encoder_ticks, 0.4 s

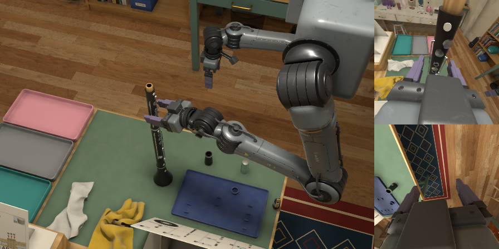R joints -7 0 1 97 -23 -91 23, 386 -219 210, 0 0 -100, 0 -100 0, 94. L joints -26 7 -6 129 -7 -33 6, 461 173 442, 91 -22 -36, -23 -97 0, 61. Torso joints 744. Base. Camera 53 967 1592, 21 -55 -81, -95 -31 -4
1969,2045,2057,3157,1781,1018,2306,94,1750,2132,1976,3521,1971,1667,2112,61,744,0,0,2048

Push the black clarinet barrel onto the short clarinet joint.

1969,2045,2057,3157,1781,1018,2306,94,1670,2205,1998,3563,1890,1656,2188,52,744,0,0,2048
